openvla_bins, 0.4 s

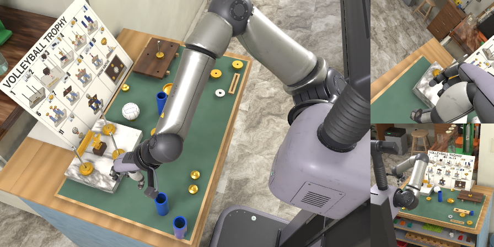R -141 146 772, -3 66 75, -96 -24 17, 30, tips 13 10 104, 13 68 105, 5 36 62, -8 33 56. Base. Camera 866, -1 -56 -83

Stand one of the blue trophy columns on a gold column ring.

149 135 127 137 99 84 96 128 128 128 128 128 128 128 128 128 128 128 128 128 128 128
